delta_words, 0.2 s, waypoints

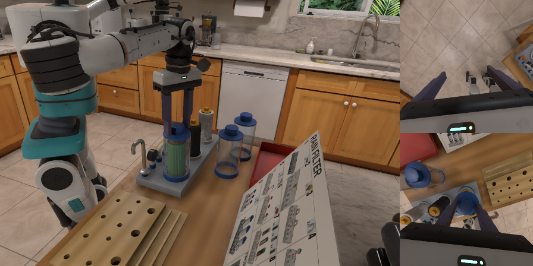R -47 333 658, 0 100 0, -75 0 -67, 58. L -169 241 1296, 0 100 0, 54 0 -84, 128. Base. Camera 536, 3 47 88, 100 -5 0

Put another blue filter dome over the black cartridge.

R right 1 up 27 ccw 3 open 4 B500500500
